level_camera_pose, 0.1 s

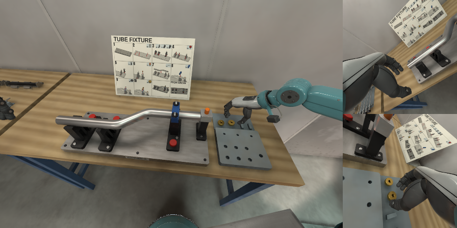R 272 434 363, 0 100 0, -70 0 72, 40, tips 15 19 124, 21 74 125, 4 74 125. L -411 240 177, 0 100 0, 0 0 -100, 50, tips 15 -14 125, 24 -80 126, 7 -79 125. Base. Camera 1337, 0 75 67, 100 0 0
R568609341500600500430500572040t500500500i500500500m500500500 L397560294500600500500500400050t500500500i500500500m500500500 B500500500

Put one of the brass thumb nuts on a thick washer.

R568610341500600501431500572040m499500500
